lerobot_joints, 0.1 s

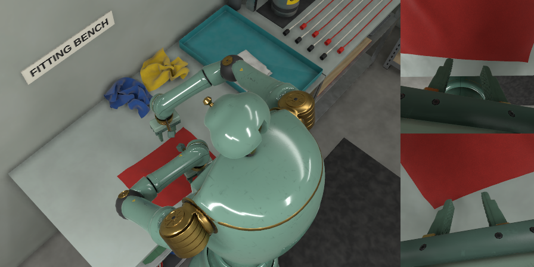R joints 78 17 -108 74 102 -75 -82, 511 -90 840, -4 1 -100, 26 97 0, 48. L joints 54 7 -97 103 80 -108 118, 300 -35 837, 3 0 -100, -27 -96 -1, 48. Torso joints 402. Base. Camera -143 450 2330, 33 -37 -87, -74 -67 1
{"right_j1.pos": 78.5, "right_j2.pos": 17.1, "right_j3.pos": -108.3, "right_j4.pos": 74.4, "right_j5.pos": 102.4, "right_j6.pos": -75.3, "right_j7.pos": -82.4, "right_grip.pos": 43, "left_j1.pos": 54.3, "left_j2.pos": 7.0, "left_j3.pos": -97.3, "left_j4.pos": 102.8, "left_j5.pos": 80.0, "left_j6.pos": -108.1, "left_j7.pos": 118.3, "left_grip.pos": 44, "t1.pos": 402.2, "forward.pos": 0.0, "left.pos": 0.0, "turn_left.pos": 0.0}

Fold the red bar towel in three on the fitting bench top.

{"right_j1.pos": 74.1, "right_j2.pos": 13.8, "right_j3.pos": -107.4, "right_j4.pos": 67.5, "right_j5.pos": 100.0, "right_j6.pos": -73.4, "right_j7.pos": -92.2, "right_grip.pos": 43, "left_j1.pos": 50.8, "left_j2.pos": 3.8, "left_j3.pos": -96.9, "left_j4.pos": 95.1, "left_j5.pos": 75.3, "left_j6.pos": -104.2, "left_j7.pos": 120.8, "left_grip.pos": 44, "t1.pos": 402.2, "forward.pos": 0.0, "left.pos": -0.2, "turn_left.pos": 0.0}
